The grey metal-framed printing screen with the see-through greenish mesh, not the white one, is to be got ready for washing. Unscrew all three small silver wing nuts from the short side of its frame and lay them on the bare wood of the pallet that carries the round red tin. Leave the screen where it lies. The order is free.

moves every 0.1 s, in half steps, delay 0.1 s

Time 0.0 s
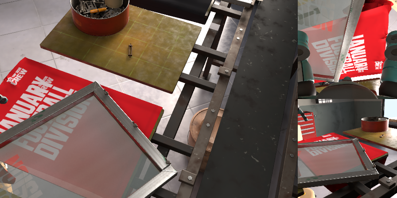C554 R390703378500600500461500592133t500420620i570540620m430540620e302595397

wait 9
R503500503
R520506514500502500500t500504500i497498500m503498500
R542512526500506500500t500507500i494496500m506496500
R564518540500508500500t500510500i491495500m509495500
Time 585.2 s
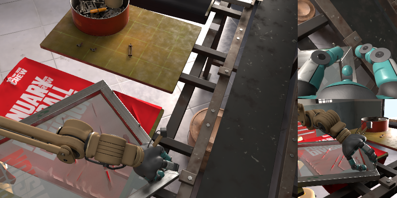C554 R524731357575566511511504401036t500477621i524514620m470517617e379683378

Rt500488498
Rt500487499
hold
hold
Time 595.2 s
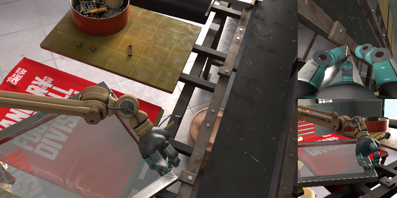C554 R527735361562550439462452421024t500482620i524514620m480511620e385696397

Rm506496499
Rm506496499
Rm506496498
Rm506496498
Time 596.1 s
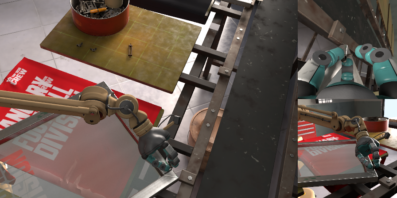C554 R527735361562550439462452421019t500482620i524514620m487507621e385695397

R499500501500468500500
R497500503500460500500
R497500506500458500500
R497500506503458500500
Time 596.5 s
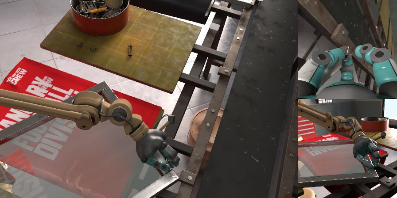C554 R526735362572550452477451416018t500483619i524514620m487507621e382684394

R499500504503460500500
R499500504500460500500
R500500506500458500500
R502500507501458501500t500499501
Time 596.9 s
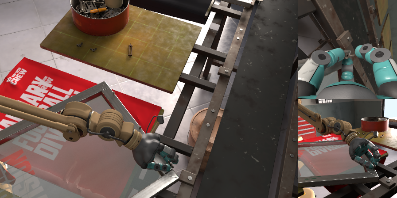C554 R525735362584550477506451413019t500483619i524514620m486508622e378676387

R502500507503458500500
R503502508503456500500t500499501
R504502510500456500500
R506502511500456500500
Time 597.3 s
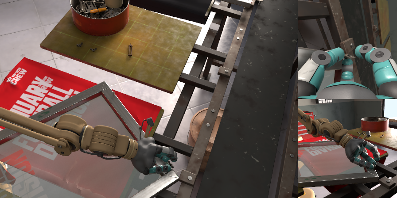C554 R524735362586550503531452418021t500482620i524514620m484509623e377677381

R506504514503456500500
R507504515503456500500m507496496
R509504520503456500500
R509504522503454500500
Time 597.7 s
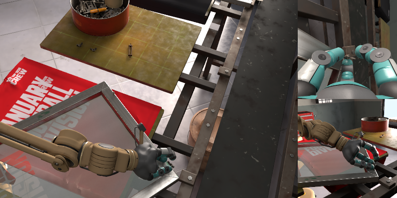C554 R524735362582550527553451430023t500483620i524514620m481511624e379684375

R508504524503456500500
R507506521503470500500
R499500501
R494498492t500501500m505497498
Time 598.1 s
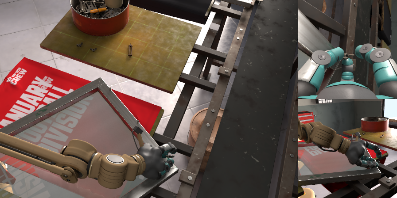C554 R525735366573550546568452445020t500482620i524514620m487508622e382698372

R496500493500500500500t500503499
R499500496m504498498
Rt500505498
Rt500505498
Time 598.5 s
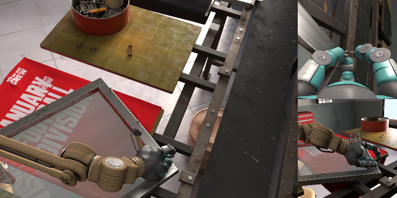C554 R525735364573550546568452444016t500482620i524514620m491505620e381698372

Rt500504497
R501498504
Rt500501498m495503503
Rt500498499m494503503
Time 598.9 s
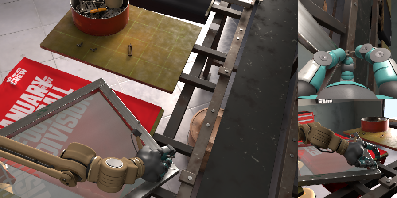C554 R525735364573550546568452444014t500485618i524514620m492505619e381698372

Rt500496501
Rt500495502m494503503
Rt500497503m494504503
Rt500500501
